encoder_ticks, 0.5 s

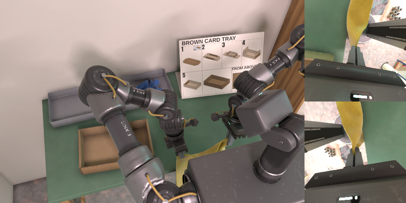R joints 106 17 -114 133 -54 7 -68, 327 -97 153, -21 14 -97, 98 1 -21, 3. L joints 108 19 -119 134 -49 5 -70, 326 106 150, -21 -17 -96, -98 2 21, 2. Torso joints 803. Base. Camera -175 339 1203, 59 -14 -79, -26 -96 -2
3252,2247,748,3558,1437,2123,1279,3,3273,2268,699,3570,1491,2109,1249,2,803,0,0,2048

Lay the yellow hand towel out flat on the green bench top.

3212,2243,713,3495,1446,2106,1212,0,3233,2264,664,3509,1502,2095,1183,1,803,0,0,2048
